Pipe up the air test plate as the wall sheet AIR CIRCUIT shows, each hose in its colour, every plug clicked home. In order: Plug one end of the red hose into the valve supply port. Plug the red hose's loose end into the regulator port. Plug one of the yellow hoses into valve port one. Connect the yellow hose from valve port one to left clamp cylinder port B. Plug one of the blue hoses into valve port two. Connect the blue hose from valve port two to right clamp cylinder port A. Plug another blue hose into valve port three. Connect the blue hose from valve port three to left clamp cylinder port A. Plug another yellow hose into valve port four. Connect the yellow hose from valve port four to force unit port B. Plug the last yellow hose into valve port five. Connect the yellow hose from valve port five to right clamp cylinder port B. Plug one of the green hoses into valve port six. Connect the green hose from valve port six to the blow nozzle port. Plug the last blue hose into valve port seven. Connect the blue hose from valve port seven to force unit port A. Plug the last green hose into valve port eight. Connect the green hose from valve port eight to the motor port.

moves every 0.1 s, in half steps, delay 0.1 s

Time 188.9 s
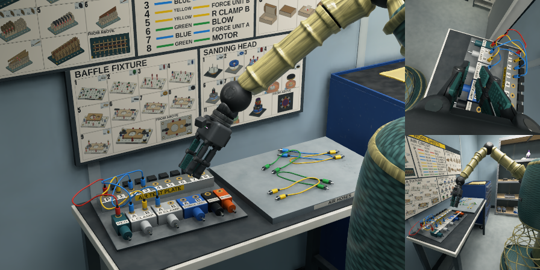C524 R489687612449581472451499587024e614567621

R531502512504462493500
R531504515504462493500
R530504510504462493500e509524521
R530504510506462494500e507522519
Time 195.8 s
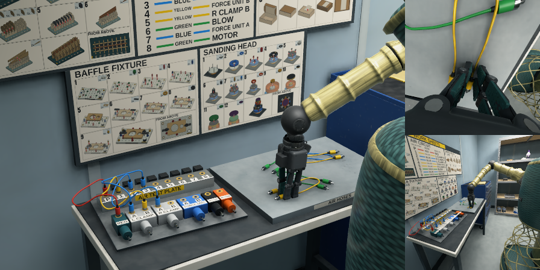C524 R560723640494600497548500412014e665603644

hold
hold
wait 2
R500500497
R500496497
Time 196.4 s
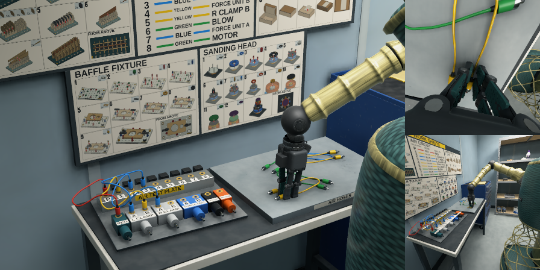C524 R560723640494600497547500412012e666603644

R500490500
R499482501501502499500
R500478503500506497500
R500476503501510496500
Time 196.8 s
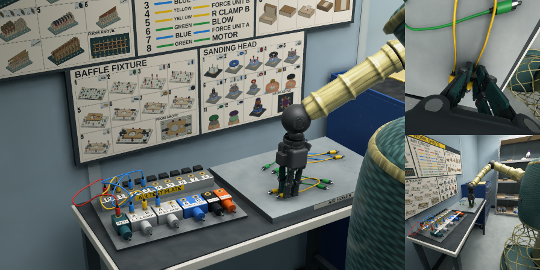C524 R560721640494600497546500411012e666601643

R500472506502512493500e494484494
R498468507503514492500e492482494
R498464510503518492500
R498462510502522490500
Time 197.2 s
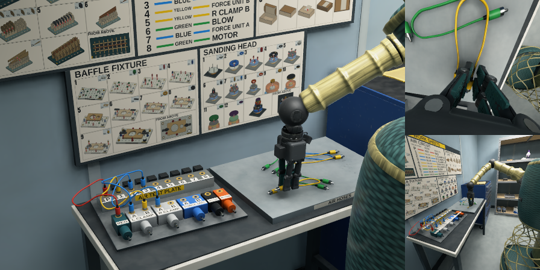C524 R560714642499600499537500407012e665597641

R500460511502524487500
R500458514503526486500
R500458514503528486500
R498458516503530483500e470472490
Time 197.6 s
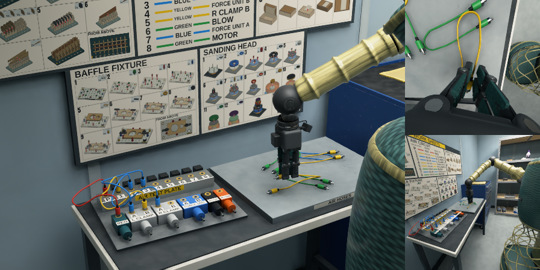C524 R560706645508600500519499402012e660589639

R498460516502532482500
R498462516500532483500
R498460516499532484500
R501458516499532484500
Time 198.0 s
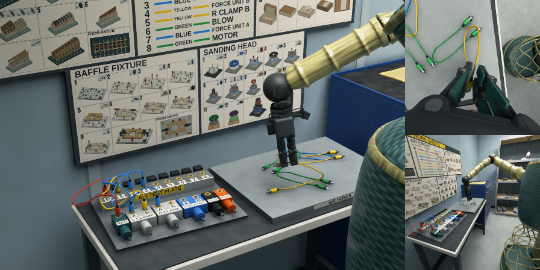C524 R560697648519598497495498400012e653584636

R501460516497532483500
R498462516497532483500e472486494
R498460516496532484500e475490497
R498460516496532484500e476490495
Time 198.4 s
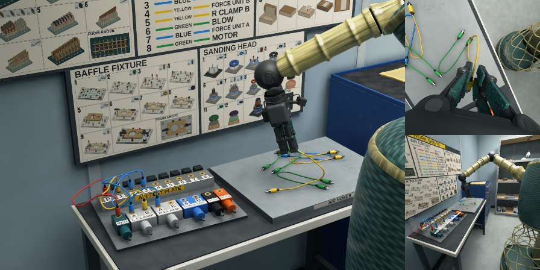C524 R560688652529595490470499405012e648580634

R500460514493532484500
R500462514493532484500
R498460516492532486500
R498460513490532487500
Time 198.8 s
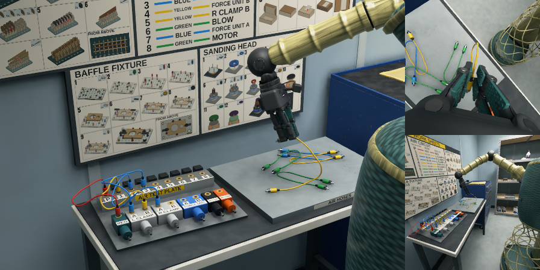C524 R560679655535591477448499415012e643578633

R500460514490532487500
R498460516490530487500e486504503
R497460514489532488500
R497462514489532488500
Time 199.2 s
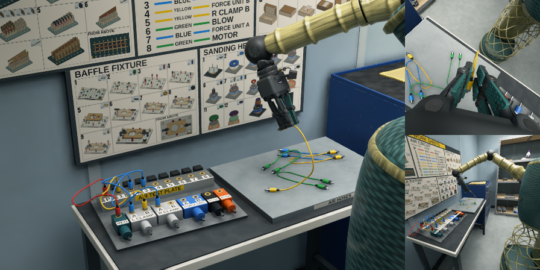C524 R560670658536585462429499430012e640578633

R496462513486532488500
R494462511486532491500
R494464511486532491500
R494464511486532491500
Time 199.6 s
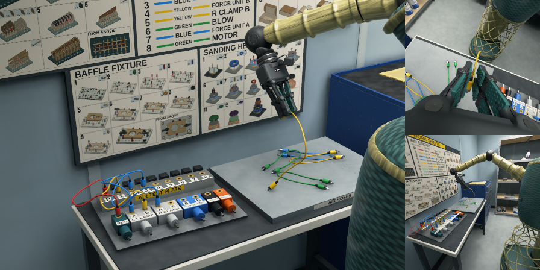C524 R559662661530578446414498450012e638579634

R490464513485532493500e500514508
R487464512486532494500e503516509
R487466512485532495500
R486468511483532497500
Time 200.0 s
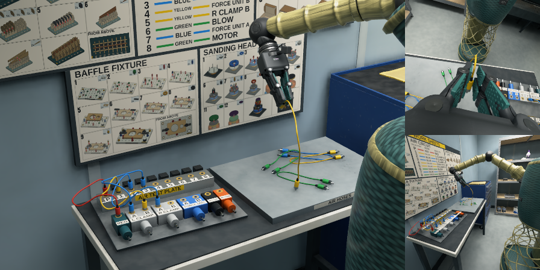C524 R556654664519570431404499472012e638582635

R481468512483534497500
R480470511484532498500
R480470508486532500500
R479470507484532501500
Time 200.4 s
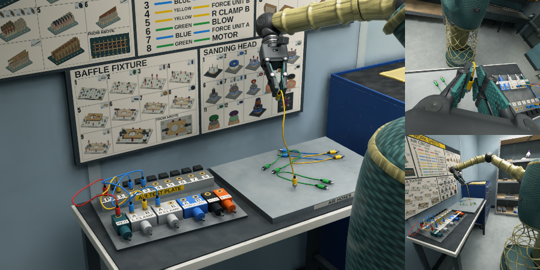C524 R552648667502561421400499496012e639583636

R477474502484532501500
R474478502483534503500
R474478502484534504500
R475480500484534504500
